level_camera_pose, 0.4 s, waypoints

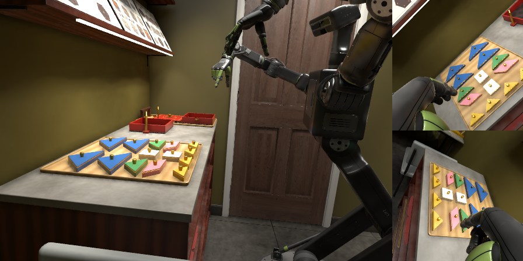R 133 41 1278, -1 100 0, -59 -1 -81, 72, tips 15 -12 123, 16 105 124, 6 44 74, -10 40 66, -22 39 60. L 162 -81 832, 0 100 0, 96 0 -28, 96, tips 15 12 123, 21 -106 124, 4 -106 125, -13 -107 122, -28 -104 102. Base. Camera 1196, 1 22 98, 100 -4 0
R533510570499600500441499419072t500500500i500500500m500500500r500500500l500500500 L540480458500600500596500472096t500500500i500500500m500500500r500500500l500500500 B500500500

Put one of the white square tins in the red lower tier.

R533511570500600500441500419072l501500500 B567498623
